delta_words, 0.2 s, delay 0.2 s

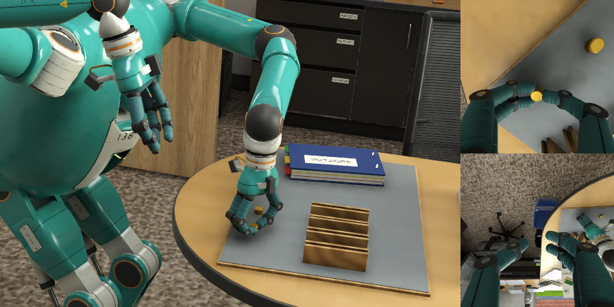R -87 488 1144, 36 93 -8, 18 1 98, 27, tips 0 -23 146, 12 21 147, -12 21 147. L 97 764 1351, 0 100 0, 79 0 61, 9, tips 0 15 129, 12 -11 131, -12 -11 131. Base. Camera 1521, 3 40 91, 100 -6 0

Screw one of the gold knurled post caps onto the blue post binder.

Rt500500500i500500500m500500500 L right 19 up 45 away 24 ccw 7 close 9t500493497i500507497m500506497 B500500500
